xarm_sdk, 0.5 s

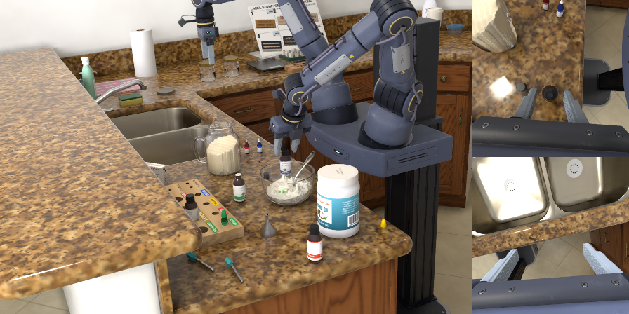R 357 -549 239, 0 0 -100, -17 -99 0, 110. L 387 105 85, -1 -42 -91, -100 2 0, 45. Base. Camera 1156 1597 732, -35 -86 -37, -91 40 -7
right.set_servo_cartesian([357.3, -549.5, 239.3, 179.8, 0.2, -9.8])
right.set_gripper_position(850)
left.set_servo_cartesian([386.5, 105.0, 85.3, 179.9, -24.6, -91.3])
left.set_gripper_position(349)
base.move(0.0, 0.0, 0.0)

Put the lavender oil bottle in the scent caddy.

right.set_servo_cartesian([357.1, -549.4, 239.4, 179.8, 0.2, -9.8])
left.set_servo_cartesian([385.7, 101.6, 78.5, 180.0, -24.6, -91.4])
left.set_gripper_position(40)
